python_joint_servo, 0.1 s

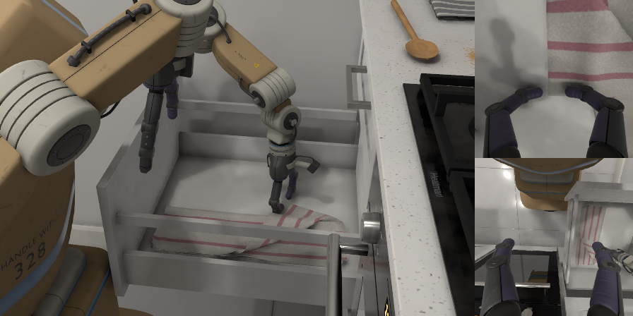R joints 164 -17 -114 47 56 116 -151, 327 44 834, -12 0 -99, 0 100 0, 126, tips 0 -74 146, 0 74 147. L joints -41 136 34 93 -49 15 -152, 499 410 439, 8 -3 -100, -31 -95 0, 32, tips 0 25 130, 0 -24 131. Torso joints 59. Camera 543 -623 1245, -13 83 -55, 99 15 0
right.servo_j([2.857, -0.301, -1.992, 0.816, 0.981, 2.019, -2.643])
right.gripper.move(0.126)
right.move_thumb(0.000, -0.074, 0.146)
right.move_index(0.000, 0.074, 0.147)
left.servo_j([-0.721, 2.370, 0.594, 1.621, -0.847, 0.269, -2.649])
left.gripper.move(0.032)
left.move_thumb(0.000, 0.025, 0.130)
left.move_index(0.000, -0.024, 0.131)
torso.move(0.059)

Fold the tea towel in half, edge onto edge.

right.servo_j([2.857, -0.301, -1.991, 0.815, 0.980, 2.019, -2.644])
left.servo_j([-0.723, 2.373, 0.597, 1.631, -0.846, 0.261, -2.639])
left.gripper.move(0.022)
left.move_thumb(0.000, 0.019, 0.130)
left.move_index(0.000, -0.020, 0.131)
